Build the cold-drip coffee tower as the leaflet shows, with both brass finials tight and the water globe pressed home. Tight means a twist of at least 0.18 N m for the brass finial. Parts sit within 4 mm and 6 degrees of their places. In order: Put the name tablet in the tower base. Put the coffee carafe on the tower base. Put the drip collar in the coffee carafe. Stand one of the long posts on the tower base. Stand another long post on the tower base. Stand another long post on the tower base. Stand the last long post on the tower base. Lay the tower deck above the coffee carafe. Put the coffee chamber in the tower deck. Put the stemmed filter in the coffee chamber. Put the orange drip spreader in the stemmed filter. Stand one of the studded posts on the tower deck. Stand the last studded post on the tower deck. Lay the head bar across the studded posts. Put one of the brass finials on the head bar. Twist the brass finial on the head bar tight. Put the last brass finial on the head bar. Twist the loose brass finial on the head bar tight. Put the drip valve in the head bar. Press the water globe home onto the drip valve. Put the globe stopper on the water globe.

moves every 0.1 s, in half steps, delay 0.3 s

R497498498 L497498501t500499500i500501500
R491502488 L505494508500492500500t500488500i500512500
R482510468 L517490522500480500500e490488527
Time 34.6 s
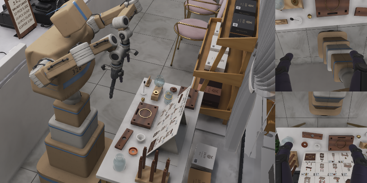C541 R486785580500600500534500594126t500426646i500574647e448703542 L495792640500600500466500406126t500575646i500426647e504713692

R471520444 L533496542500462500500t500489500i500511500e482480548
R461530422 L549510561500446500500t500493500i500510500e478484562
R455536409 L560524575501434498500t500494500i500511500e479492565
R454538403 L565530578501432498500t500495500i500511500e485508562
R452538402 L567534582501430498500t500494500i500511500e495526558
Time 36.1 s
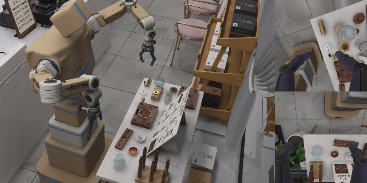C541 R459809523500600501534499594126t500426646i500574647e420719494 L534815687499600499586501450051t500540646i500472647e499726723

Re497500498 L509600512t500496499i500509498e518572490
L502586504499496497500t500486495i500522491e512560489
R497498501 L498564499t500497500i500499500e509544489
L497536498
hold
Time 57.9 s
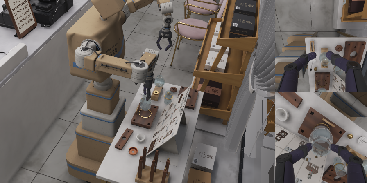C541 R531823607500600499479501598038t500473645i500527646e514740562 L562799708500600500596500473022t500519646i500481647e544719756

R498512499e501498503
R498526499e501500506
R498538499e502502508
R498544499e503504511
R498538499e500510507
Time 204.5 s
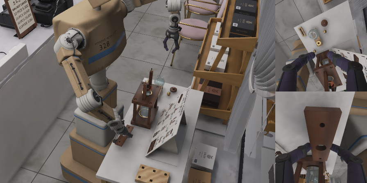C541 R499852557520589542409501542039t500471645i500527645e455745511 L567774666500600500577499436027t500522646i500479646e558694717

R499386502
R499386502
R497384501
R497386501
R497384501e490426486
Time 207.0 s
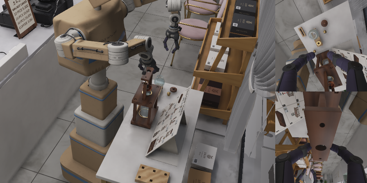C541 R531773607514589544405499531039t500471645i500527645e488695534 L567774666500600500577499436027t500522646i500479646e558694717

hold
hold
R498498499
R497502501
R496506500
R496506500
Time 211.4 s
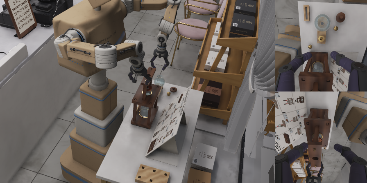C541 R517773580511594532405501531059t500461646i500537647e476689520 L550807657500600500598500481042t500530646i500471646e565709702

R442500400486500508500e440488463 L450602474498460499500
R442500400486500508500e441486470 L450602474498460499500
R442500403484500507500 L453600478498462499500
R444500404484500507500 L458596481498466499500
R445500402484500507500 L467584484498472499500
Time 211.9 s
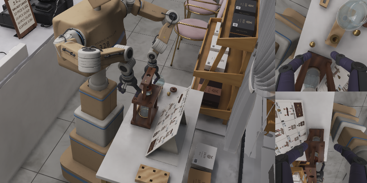C541 R503773554507598521405500532059t500461646i500537647e460686508 L538834650500600500599500517042t500530646i500471646e563731689

R445500402484502507500 L480560490498482499500e473540479
R446500408485502505500 L490536496498492499500e485520486
R449498412485500505500 Le493510493
R456498426487500506500 L497502501
R469498448491500504500 L499498502500500500500
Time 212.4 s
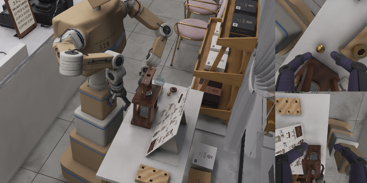C541 R489774529503600508406500533059t500461646i500537647e443685500 L529855646500600500591500540042t500530646i500471646e554749682

R481500470493500503500
R491498488
hold
hold
hold
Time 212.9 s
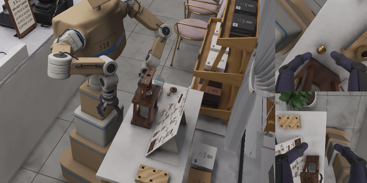C541 R480774514500600501406500533059t500461646i500537647e433686498 L529856646500600500591500541042t500530646i500471646e553750681

hold
hold
R501496506 L501498503
hold
R500496504
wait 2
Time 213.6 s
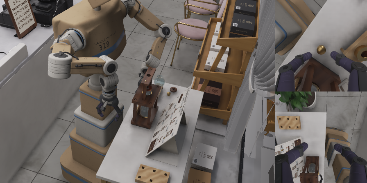C541 R480774514500600500406500533059t500461646i500537647e433686498 L529856646500600500591500541042t500530646i500471646e553750681

L499518502
L501536503t500496500i500504500
L498538503t500493499i500511498
L501526503t500497500i500504500
L499512502t500490498i500516496
Lt500501501i500497501
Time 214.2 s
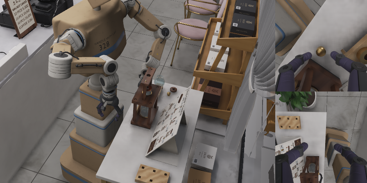C541 R480774514500600500406500533059t500461646i500537647e433686498 L529860646500600501591500541041t500529646i500471646e552752680

hold
Lt500498500i500504500
Lt500483494i500525490
Lt500471487i500541478
Lt500499500i500502500
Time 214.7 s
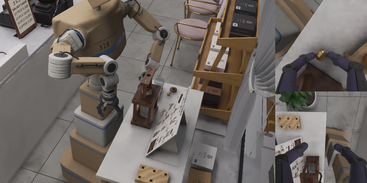C541 R480774514500600500406500533059t500461646i500537647e433686498 L529864646500600500591500541029t500524646i500478646e550754680

Lt500487495i500518493
Lt500475489i500533482
Lt500470484i500541474
Lt500470484i500541474
hold
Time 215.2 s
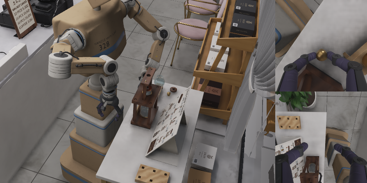C541 R480774514500600500406500533059t500461646i500537647e433686498 L529864646500600500591500541021t500520645i500483645e550754680

Lt500471485
Li500542473
L499494502
L499476502
L501450503
L501422503
L499402502
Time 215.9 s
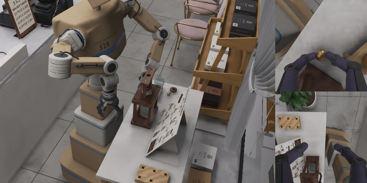C541 R480774514500600500406500533059t500461646i500537647e433686498 L529864646500600500591500541019t500518644i500483645e550754680

L499390502e535440500
L499386502e533434492
L499382502e531430488
L499386502e527422479
L499386502e526404469
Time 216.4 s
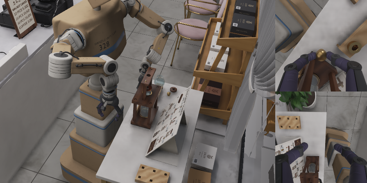C541 R480774514500600500406500533059t500461646i500537647e433686498 L529844646500600499591500541019t500518644i500483645e557744683

L499382502e524384468
L498380499502498501500e513372468
L498384496502492501500e501372475
L497386486502484501500
L497386475502476501500
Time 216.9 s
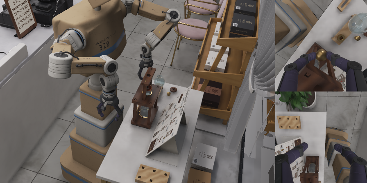C541 R480774514500600500406500533059t500461646i500537647e433686498 L530814646500600499591500541019t500518644i500483645e564721678

L495392462503466502500
L496396450503456502500
L494402437502444501500e465410476
L494408430500436500500e457412471
L494420426500434500500e459434468
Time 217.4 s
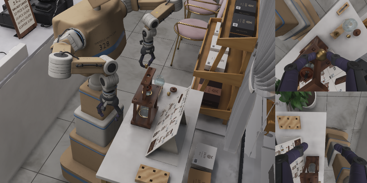C541 R480774514500600500406500533059t500461646i500537647e433686498 L529786641501600500583500555019t500518644i500483645e563693674

L495426421499430502500e466456465
L495434424499430502500e464466459
L495438424499430502500e454460457
L495446424500432500500e451466453
L494454423498430499500e454482445
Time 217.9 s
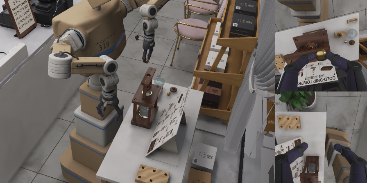C541 R480774514500600500406500533059t500461646i500537647e433686498 L528764622500600500541499591019t500518644i500483645e553674666

L494480426498432499500e465506438
L497510430498434499500e472524435
L499548448498450499500e488542443
L498574466498468499500
L498570487498486499500
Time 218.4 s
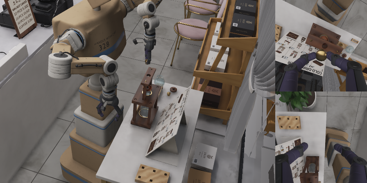C541 R480774514500600500406500533059t500461646i500537647e433686498 L527752601500600501480499598019t500518644i500483645e541668653

L498550499498494499500
L499526506
hold
hold
hold
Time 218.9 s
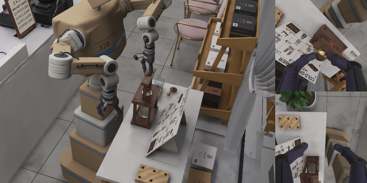C541 R480774514500600500406500533059t500461646i500537647e433686498 L527766592500600501454499589019t500518644i500483645e541679642

L499500502
L498504503497500501500
L498508503
L500510504
L499510506
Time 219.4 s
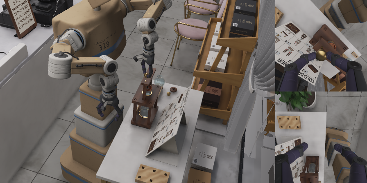C541 R480774514500600500406500533059t500461646i500537647e433686498 L527768592500600500454500589019t500518644i500483645e541680642

L497510505
L498508503
L500508504
L500510504
L500508504
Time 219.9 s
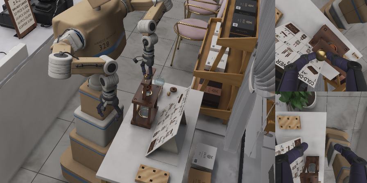C541 R480774514500600500406500533059t500461646i500537647e433686498 L527771593500600499454500589019t500518644i500483645e542682642

L498504503
L498504503
L498504503
L500504504
L500504504
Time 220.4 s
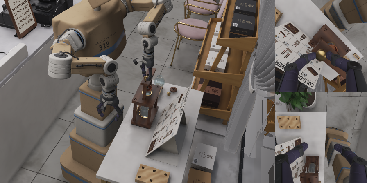C541 R480774514500600500406500533059t500461646i500537647e433686498 L527773593500600499454500589019t500518644i500483645e543683642

L500504504
L498504503
hold
L498500503
hold
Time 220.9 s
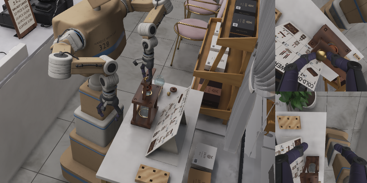C541 R480774514500600500406500533059t500461646i500537647e433686498 L527775593500600499454500589019t500518644i500483645e543685641

hold
L500498504
hold
L498498503
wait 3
L498498503500524500500
L498498503500550500500
L498498503500582500500
L498498503498602499500
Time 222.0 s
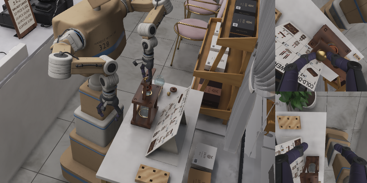C541 R480774514500600500406500533059t500461646i500537647e433686498 L527775593500600499455500589019t500518644i500483645e543685641

L500498504498614499500e482476496
L500498504498618499500
L500498504500618500500
L498498503500620500500
L498498503498620499500e478478494
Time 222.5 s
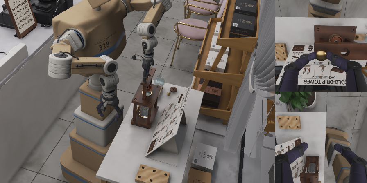C541 R480774514500600500406500533059t500461646i500537647e433686498 L527775593500600499535501594019t500518644i500483645e541681641

L498498503498618499500
L500498504498618499500
L500498504500618500500e490494496
L500498504500618500500e499504497
L500498504498618499500
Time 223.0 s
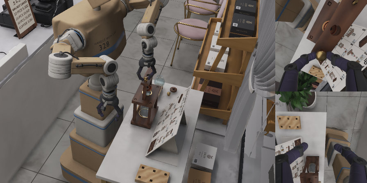C541 R480774514500600500406500533059t500461646i500537647e433686498 L527775593500600500599500516019t500518644i500483645e536675640

L500498504498618499500e499502497
L500498504498616499500e505508496
L499498502500616500500
L499498502498616499500e498504496
L501498503498618499500e501506498
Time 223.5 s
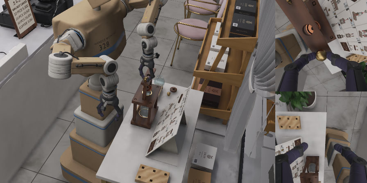C541 R480774514500600500406500533059t500461646i500537647e433686498 L527776593500600500562500422019t500518644i500483645e535673640

L500498504498618499500e501504498
L501498503498620499500e499504497
L499498502498618499500e498504496
L499498502500620500500e499504497
L498498503500618500500e502506497
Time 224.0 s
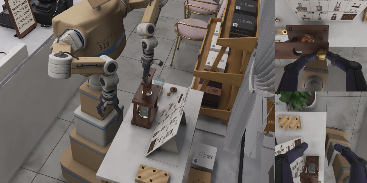C541 R480774514500600500406500533059t500461646i500537647e433686498 L527776593500600500464500407019t500518644i500483645e535674640

L498498503500616500500
L498498503498618499500e499502497
L498498503498618499500
L498498503499612502500
L501498503500570500500
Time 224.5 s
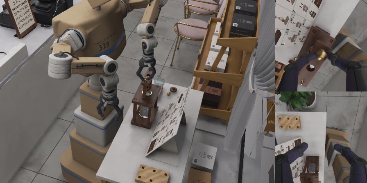C541 R480774514500600500406500533059t500461646i500537647e433686498 L527776593500600500401500485019t500518644i500483645e535674640

L501498503500528500500
hold
hold
L498498503
hold
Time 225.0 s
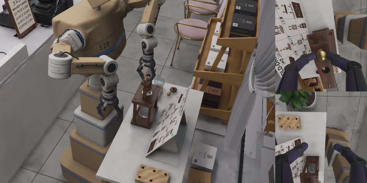C541 R480774514500600500406500533059t500461646i500537647e433686498 L527776593500600500412500548019t500518644i500483645e533672640

Lt500485494i500524489
Lt500501500i500501500
Lt500502500i500498500
Lt500504500i500496500
Lt500505500i500493500
Lt500507501i500492501
Lt500504501i500494501
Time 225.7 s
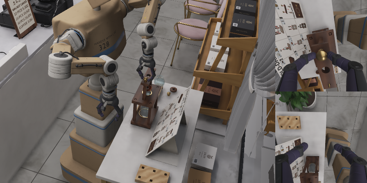C541 R480774514500600500406500533059t500461646i500537647e433686498 L527776593500600500412500547024t500521645i500481646e533672640

Li500497501
L500498504500476500500
L500498504500430500500
L501498503500396500500
L498498503500382500500
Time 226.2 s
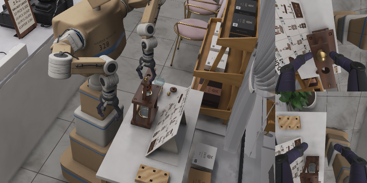C541 R480774514500600500406500533059t500461646i500537647e433686498 L527776593500600500411500546037t500527646i500473646e533672640

L498498503500380500500
L500498504500382500500
L498498503500382500500
L498498503500382500500
L498498503500382500500
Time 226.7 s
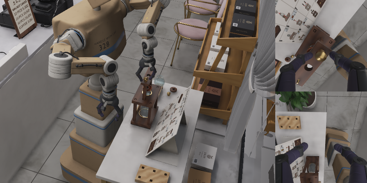C541 R480774514500600500406500533059t500461646i500537647e433686498 L527776593500600500410500456037t500527646i500473647e538677641

L500498504500382500500
L500498504500384500500
L498498503502384501500e505518496
L498498503502382501500
L498498503500384500500e499504497
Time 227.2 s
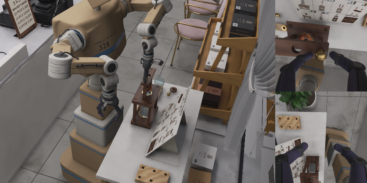C541 R480774514500600500406500533059t500461646i500537647e433686498 L527776593500600499493499400037t500527646i500473647e542683641

L500498504500380500500
L498496503500382500500e496500495
L498498503502380501500e496502495
L498498503500380500500e495496497
L498498503500382500500e497498498
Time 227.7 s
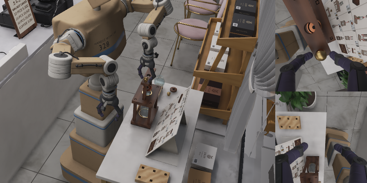C541 R480774514500600500406500533059t500461646i500537647e433686498 L527776593500600499583500444037t500527646i500473647e544686641

L501496503500382500500e498502496
L501498503500382500500e499504497
L500498504500382500500e499504497
L498498503500382500500e499504497
L498498503499384502500e499504497
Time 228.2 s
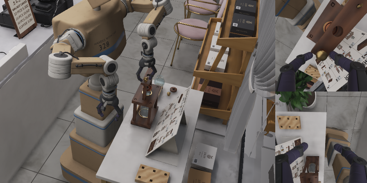C541 R480774514500600500406500533059t500461646i500537647e433686498 L527776593500600500584500554037t500527646i500473647e543686641

L498498503499384502500e497496498
L500498504500382500500
L500496504500396500500e503508499
L500498504499430502500
L501498503500460500500t500490500i500510500
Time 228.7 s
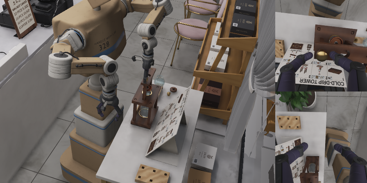C541 R480774514500600500406500533059t500461646i500537647e433686498 L527776593500600500505500600037t500527646i500473647e543686641

L498498503500484500500t500492498i500512497
Lt500497500i500504500
Lt500499500i500503500
Lt500486496i500518494
Lt500475489i500535482
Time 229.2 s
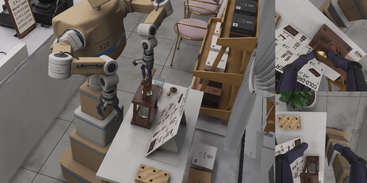C541 R480774514500600500406500533059t500461646i500537647e433686498 L527776593500600500460500592023t500520645i500481646e544688641

Lt500469483i500543472
Lt500472485i500540475
L501496503500512500500t500472486i500540476
L500496504500534500500t500474487i500539477
L498496503500564500500
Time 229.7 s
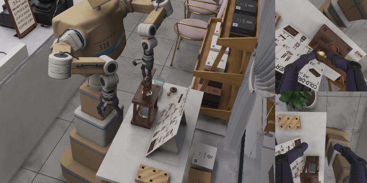C541 R480774514500600500406500533059t500461646i500537647e433686498 L527776593500600500460500592019t500518645i500483646e544688641

L498496503500594500500i500538478
L498496503500614500500t500474488e485474498
L498498503498622499500
L498498503498620499500
L500496504500620500500t500475488i500537479
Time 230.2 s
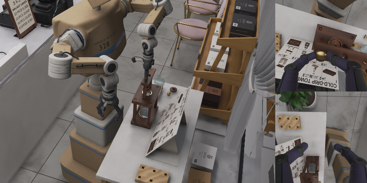C541 R480774514500600500406500533059t500461646i500537647e433686498 L527776593500600500512500599019t500518645i500482646e543686641

L500496504500622500500e482476496
L498498503500622500500
L498496503500622500500t500476489i500536480
L498496503498620499500e479476496
L500496504498620499500
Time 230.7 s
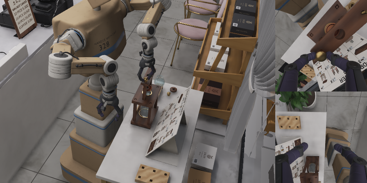C541 R480774514500600500406500533059t500461646i500537647e433686498 L527776593500600500593500537019t500518645i500483646e540680641

L500496504500620500500e489490498
L500496504500620500500e498500499
L500498504499620502500
L501498503498618499500e501502498
L498496503498622499500i500535481e501504498
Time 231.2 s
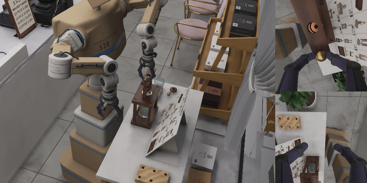C541 R480774514500600500406500533059t500461646i500537647e433686498 L527776593500600500576500435019t500518645i500483646e535674640

L498496503498622499500e501504498
L498496503500620500500e501504498
L499496502500622500500
L501498503500620500500e498500499
L500496504498622499500e504504500
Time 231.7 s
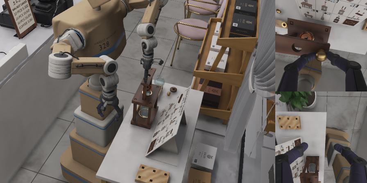C541 R480774514500600500406500533059t500461646i500537647e433686498 L527776593500600500480500402019t500518645i500483646e535674640

L500496504497620501500
L498498503499620502500e498502499
L499498502500622500500
L499496502500622500500
L498496503498620499500e493496496
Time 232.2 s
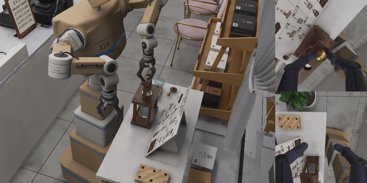C541 R480774514500600500406500533059t500461646i500537647e433686498 L527776593500600500405500470019t500518645i500483646e535674640

L498496503500596500500
L500496504500550500500
hold
hold
hold
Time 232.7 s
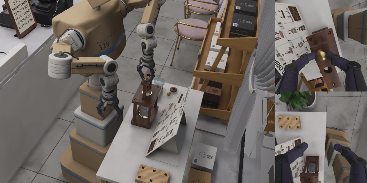C541 R480774514500600500406500533059t500461646i500537647e433686498 L527776593500600500421500561019t500518645i500483646e533672640

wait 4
Lt500488496i500519493
Lt500501500i500501500
Lt500502500i500498500
L500496504t500504500i500496500
Lt500506500i500493500
Lt500507500i500493500
Lt500504500i500495500
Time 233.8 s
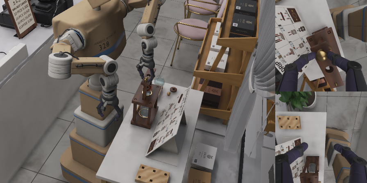C541 R480774514500600500406500533059t500461646i500537647e433686498 L527776593500600500422500562024t500521646i500480646e533672640

L498498503
L498498503499476502500
L498498503499430502500
L500498504500392500500
L500498504500378500500
